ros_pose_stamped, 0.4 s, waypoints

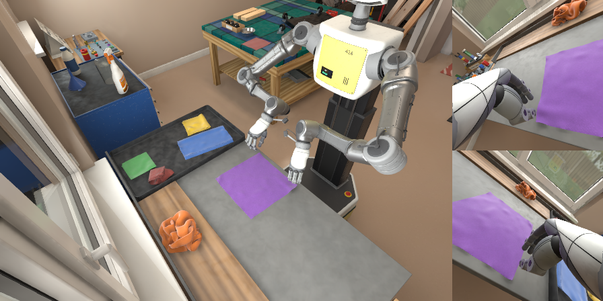R 497 -115 88, 8 0 -100, 100 1 8, 20, tips 16 33 134, 24 69 136, 7 69 136, -12 69 131. L 499 139 88, 0 0 -100, -83 -56 0, 19, tips 16 -33 134, 25 -68 136, 7 -69 136, -11 -69 131. Base. Camera 1142 609 1061, -37 -59 -72, -81 59 -7
right_pose: {position: {x: 0.4966, y: -0.1152, z: 0.0882}, orientation: {x: 0.703, y: 0.710, z: 0.031, w: 0.029}}
right_gripper: {position: 0.0200}
right_thumb: {thumb_x: 0.0156, thumb_y: 0.0325, thumb_z: 0.1339}
right_index: {index_x: 0.0245, index_y: 0.0685, index_z: 0.1355}
right_middle: {middle_x: 0.0066, middle_y: 0.0689, middle_z: 0.1357}
right_ring: {ring_x: -0.0115, ring_y: 0.0695, ring_z: 0.1311}
left_pose: {position: {x: 0.4995, y: 0.1394, z: 0.0880}, orientation: {x: -0.883, y: 0.470, z: 0.000, w: 0.002}}
left_gripper: {position: 0.0192}
left_thumb: {thumb_x: 0.0157, thumb_y: -0.0332, thumb_z: 0.1338}
left_index: {index_x: 0.0247, index_y: -0.0682, index_z: 0.1358}
left_middle: {middle_x: 0.0065, middle_y: -0.0688, middle_z: 0.1356}
left_ring: {ring_x: -0.0113, ring_y: -0.0692, ring_z: 0.1313}
base: {forward: 0.0000, left: 0.0000, turn_left: 0.000}

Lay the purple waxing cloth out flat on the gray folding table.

right_pose: {position: {x: 0.5125, y: -0.1094, z: 0.0854}, orientation: {x: 0.704, y: 0.710, z: 0.007, w: 0.005}}
right_thumb: {thumb_x: 0.0157, thumb_y: 0.0322, thumb_z: 0.1340}
right_index: {index_x: 0.0245, index_y: 0.0689, index_z: 0.1348}
right_middle: {middle_x: 0.0066, middle_y: 0.0682, middle_z: 0.1350}
right_ring: {ring_x: -0.0116, ring_y: 0.0694, ring_z: 0.1311}
left_pose: {position: {x: 0.5106, y: 0.1262, z: 0.0845}, orientation: {x: -0.741, y: 0.671, z: -0.001, w: -0.003}}
left_thumb: {thumb_x: 0.0160, thumb_y: -0.0328, thumb_z: 0.1339}
left_index: {index_x: 0.0247, index_y: -0.0684, index_z: 0.1358}
left_middle: {middle_x: 0.0065, middle_y: -0.0686, middle_z: 0.1359}
left_ring: {ring_x: -0.0113, ring_y: -0.0691, ring_z: 0.1313}
base: {forward: 0.0000, left: -0.0001, turn_left: 0.000}
